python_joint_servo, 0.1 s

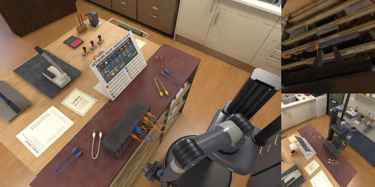R joints 26 75 93 86 -37 -21, 393 -310 758, -7 -64 -77, 100 -9 -2, 34. Torso joints 583. Base. Camera 673 -162 2005, -48 -33 -82, -57 82 0
arm.servo_j([0.449, 1.300, 1.625, 1.495, -0.654, -0.364])
arm.gripper.move(0.034)
torso.move(0.583)
base.move(0.000, 0.000, 0.000)

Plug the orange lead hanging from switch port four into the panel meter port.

arm.servo_j([0.399, 1.377, 1.589, 1.619, -0.792, -0.235])
base.move(0.000, 0.000, -0.001)
